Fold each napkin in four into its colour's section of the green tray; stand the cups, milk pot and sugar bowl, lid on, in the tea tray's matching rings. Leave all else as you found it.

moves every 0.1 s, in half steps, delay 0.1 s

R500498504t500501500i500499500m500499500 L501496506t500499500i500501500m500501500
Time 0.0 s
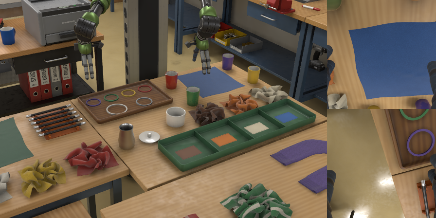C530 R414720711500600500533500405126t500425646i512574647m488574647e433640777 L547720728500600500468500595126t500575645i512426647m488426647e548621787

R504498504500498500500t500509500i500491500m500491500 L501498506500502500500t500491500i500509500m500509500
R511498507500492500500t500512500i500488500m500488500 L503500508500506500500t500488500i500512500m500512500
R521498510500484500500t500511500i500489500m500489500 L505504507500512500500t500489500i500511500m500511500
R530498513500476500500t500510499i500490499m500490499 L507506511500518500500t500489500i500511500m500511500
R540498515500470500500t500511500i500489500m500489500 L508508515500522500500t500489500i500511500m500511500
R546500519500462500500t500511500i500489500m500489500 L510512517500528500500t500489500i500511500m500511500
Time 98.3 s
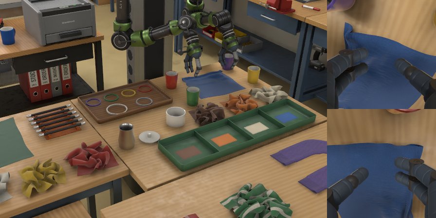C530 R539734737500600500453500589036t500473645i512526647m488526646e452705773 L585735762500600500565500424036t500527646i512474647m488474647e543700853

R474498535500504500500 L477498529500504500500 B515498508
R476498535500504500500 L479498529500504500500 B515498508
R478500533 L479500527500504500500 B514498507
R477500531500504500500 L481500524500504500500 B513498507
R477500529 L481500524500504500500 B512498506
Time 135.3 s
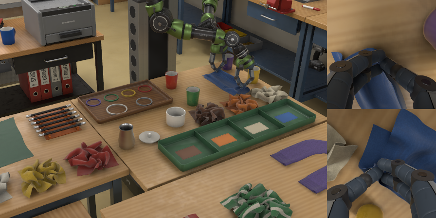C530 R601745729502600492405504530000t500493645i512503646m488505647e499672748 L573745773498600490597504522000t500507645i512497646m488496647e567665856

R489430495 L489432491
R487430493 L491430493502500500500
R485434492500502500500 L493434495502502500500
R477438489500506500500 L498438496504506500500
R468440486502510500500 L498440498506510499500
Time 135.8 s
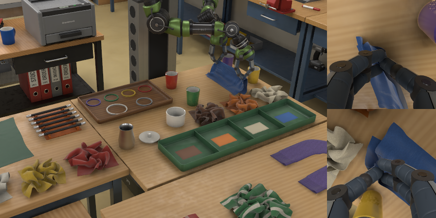C530 R599732728502600492405504531000t500493645i512504646m488505647e495674748 L572732771498600491597504522000t500507645i512497646m488496647e569665857

R453442479504514500500 L500442498506512497500
R443446476504516500500 L500444498508512497500
R432450474504516500500 L500448500508512497500
R428454472504516500500 L502454500508514497500
R426460472504516500500 L502462502508514497500
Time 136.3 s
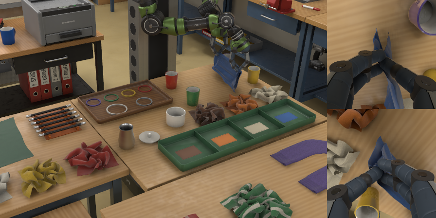C530 R590721724502600494408504539000t500493645i512504646m488505647e488675748 L572721771499600495599502515000t500507645i512497646m488496647e569665856

R429468476502516500500 L502468500508514497500
R433478482502514500500 L504478502506518497500
R438488487502510502500 L506488501504522498500
R443494491502508502500 L508494501502528498500
R443498497502504502500 L510498499502532500500
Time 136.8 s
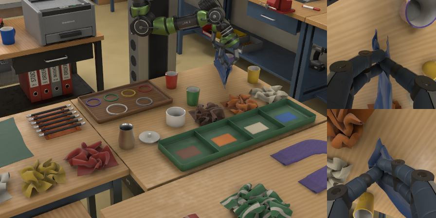C530 R577715719502600496412504548000t500493645i512504646m488505647e478677749 L574715771500600500600500503000t500507645i512497646m488496647e568665856

R444498501 L512498499500536500500
R444498505502502500500 L514498498500538500500
R444500507502502502500 L518498498498538500500
R445500510502502502500 L518500496498538498500
R447500514502502502500 L517500494498538498500
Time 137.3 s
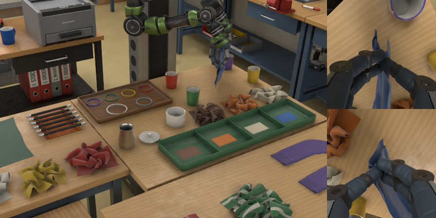C530 R566715719501600498413502550000t500493645i512504646m488505647e469678751 L576715771500600500598500480000t500507645i512497646m488496647e565663860

R448500516502502502500 L517500494500538498500
R450498518502502502500 L515498492500538500500
R452498520504504502500 L513498490500538500500
R454500521506512503500 L511498489502534504500
R456500523507522507500 L509500489505530505500
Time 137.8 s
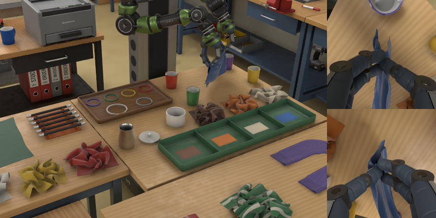C530 R556715722500600499414501551000t500493645i512504646m488505647e459678754 L580715769500600500589500455000t500507645i512497646m488495647e557661863

R456502523509528509500 L509500487507528507500
R459500525509532511500 L507502487509526509500
R459502527511534511500 L507502487509526509500
R459502529511536511500 L507502487511524511500
R459502531511536511500 L506502485511524511500
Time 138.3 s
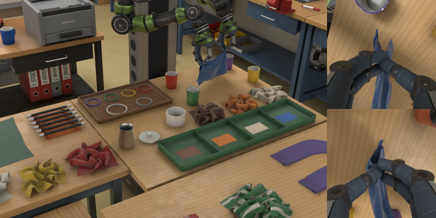C530 R547715727495600506425493565000t500493645i512504646m488505647e455677754 L581715767496600506578507438000t500506645i512497646m488495647e549663858

R461502531509534511500 L506502485511524511500
R466504532509532511500 L507502487509524509500
R469504530509528511500 L505502487509520507500
R475502525507524509500 L503502492507516507500
R482500520505518507500 L501500494507512505500
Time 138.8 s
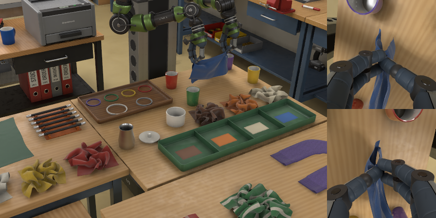C530 R540716734491599514443483580000t500493645i512504646m488505647e452677754 L583716765491599514567517427000t500506645i512497646m488495647e546667850

R489500511 L502500496
R495500507502506502500
L500500498500502500500
hold
hold
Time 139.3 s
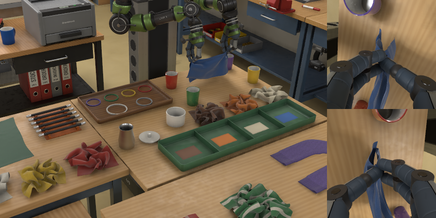C530 R538716736489598517450480584000t500493645i512504646m488505647e452677754 L583716764489598518562520424000t500506645i512497646m488495647e546669847

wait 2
R500502498504500502500 L500502500502500502500
R502508496506500503500 L502506498507500505500
R503516492513500507500 L505514491513500509500
R506522485517500510500 L509522487517500510500
R510528481522500514500 L512528480522500514500
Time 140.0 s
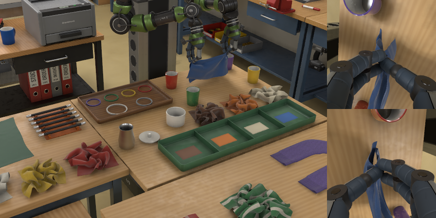C530 R538717736488597521450476583000t500493645i512504646m488505647e453677754 L583717763488597520562524425000t500506645i512497646m488495647e547670844

R513532476524500515500 L516532478526500515500
R513534474526500515500 L517534474526500515500
R517534470524500515500 L519534472526500515500
R516534468524500513500 L519534470524500513500
R518534466524500513500 L518534468524500513500
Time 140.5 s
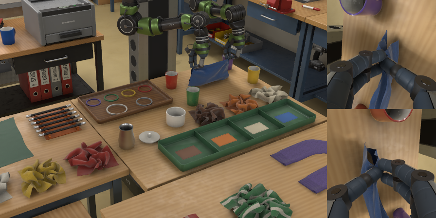C530 R540723731478591536454458578000t500493645i512504646m488505647e464678753 L586723759478591536558541430000t500507645i512497646m488495647e552675829

R518536466524500513500 L520534465522500514500
R520536465522500514500 L520534465522500514500
R520536465522500514500 L522534465522500514500
R520534465522500514500 L520536465522500514500
R518534466521500512500 L520534467522500514500
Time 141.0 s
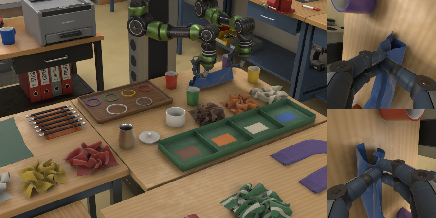C530 R544731725470581550459441570000t500493645i512504646m488505647e476677747 L590730753470581550554558438000t500507645i512497646m488495647e559678813

R518534466520500512500 L520534467520500512500
R518534468519500510500 L520534467520500512500
R520534465517500510500 L518534466519500510500
R520534467517500510500 L518534466519500510500
R520534465518500512500 L520534465517500510500
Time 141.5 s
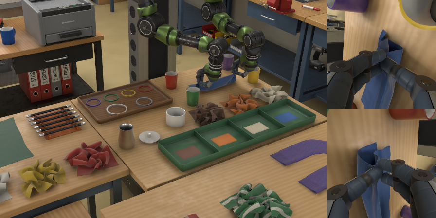C530 R548737718463570561464429560000t500493645i512504646m488505647e489675739 L594737746463570561548571448000t500507645i512497646m488495647e567677798

R519532470517500510500 L519532470515500510500
R515526472515500508500 L517526472515500508500
R512520479511500507500 L512520479511500507500
R508514485509500505500 L508514485509500505500
R505508491
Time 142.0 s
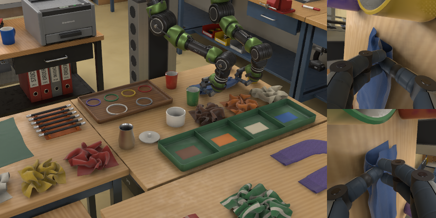C530 R552743712458559569470420551000t500493645i512504646m488505647e501668729 L598743740459560569543579457000t500507645i512497646m488495647e575673783

L502504498
L500500500
R498500500
hold
hold
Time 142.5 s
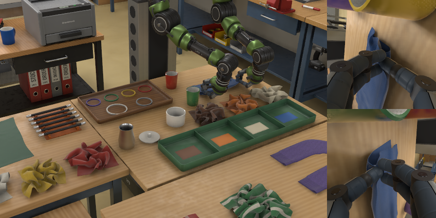C530 R553745711458557570471418549000t500493645i512504646m488505647e505666726 L598745739458558570541581458000t500507645i512497646m488495647e576672780

hold
hold
R496498502
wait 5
Rt500514493i500491495m500488494 Lt500486493i500510495m500513494
Rt500505497i500499498m500496497 Lt500495497i500501498m500504497
Rt500495500i500508500m500506499 Lt500506499i500491500m500493499
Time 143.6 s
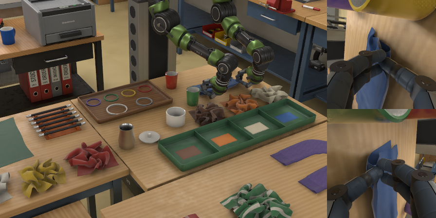C530 R552745711458557570471418549000t500493645i512504646m488505647e504667726 L598745739458558570541581458000t500507645i512497646m488495647e576672781

Rt500491501i500511501m500509500 Lt500509501i500488501m500490500
Rt500489502i500511501m500511501 Lt500511501i500488501m500489500
Rt500493501i500507501m500507501 Lt500507501m500493500
Rt500498500i500502500 Lt500502500i500497500m500497500
hold
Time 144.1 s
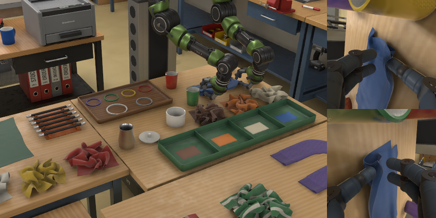C530 R552745711458557570471418549014t500484646i512515647m488515647e504666726 L598745739458558570541581458014t500517645i512485646m488485646e576672781

Li500501500
hold
Lm500501500
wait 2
R502496496498500498500 L501496494498500498500
R505492487494500497500 L507492487496500496500
R510484479489500495500 L512484479491500495500
R513478474485500492500 L515478474485500492500
R514472478480500488500 L513472476479500488500
R510468483476500485500 L510470483474500485500
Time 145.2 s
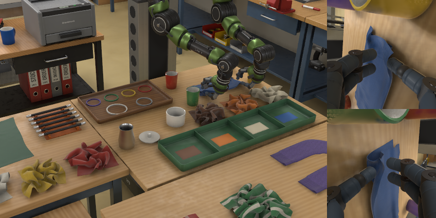C530 R554743708459562567469421553014t500484645i512515647m488515647e504667726 L600743736459561568543578455014t500516645i512485646m488485646e576672780

R505466489472500483500 L505466489472500481500
R503462494470500481500 L503462494470500481500
R502460498468500482500 L502458496470500481500
R500458498470500481500 L502458498470500481500
R500462500474500483500 L500462500474500483500
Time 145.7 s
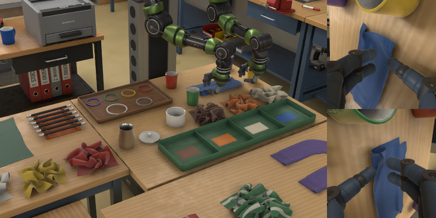C530 R556737705467578554460437567014t500484645i512515647m488515647e495672733 L602737733467578554552562441014t500516645i512485646m488485646e571675790

R498468500480500486500 L498468500478500486500
R498480502487500491500
hold
hold
hold
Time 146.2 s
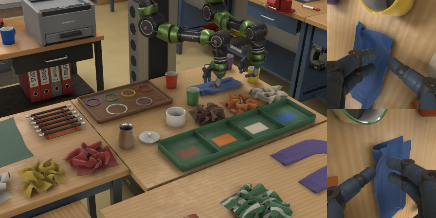C530 R556731705474587543456450574014t500484645i512515647m488515647e489675739 L602732732474587543556549434014t500516645i512485646m488485646e567677797

L498498502
hold
Rt500495500i500505500m500504500 Lt500505500i500495500m500495500
R495498505496502500500t500487500i500513500m500513500 L498494502498500498500t500511500i500489500m500489500
R491500511492504499500t500484500i500516500m500516500 L498490504494500497500
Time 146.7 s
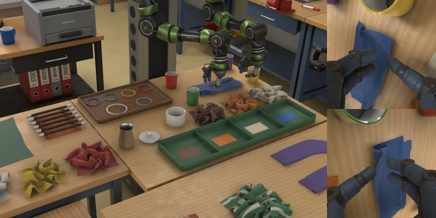C530 R556731705475587543456450574015t500483645i512516647m488516647e489675739 L602731732474587543556549434015t500517645i512485646m488485646e567677797

R484500520487510495500 L497484506487498491500
R479500529481514494500m500507500 L495478511483498490500
R474502537475518493500 L492472515478498486500
R471504544471520491500 L490468521476498485500
R467506546469522492500 L491470525474498483500
